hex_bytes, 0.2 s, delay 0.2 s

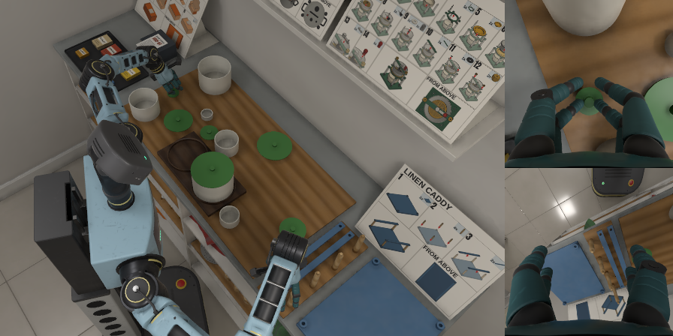R 125 1217 446, 0 100 0, -25 0 97, 112, tips 19 -66 131, 19 66 131, -19 66 131, -19 -66 131. L -261 1447 1358, 39 91 13, 32 0 -95, 15, tips 19 16 131, 19 -16 131, -19 -15 131, -19 16 131. Base. Camera 1492, 3 83 55, 100 -4 0

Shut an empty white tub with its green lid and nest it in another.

800800800800800800000800800800800800800800800800800800800800800800800800800FFF8007CC8018008258018008258018007E3800800800800
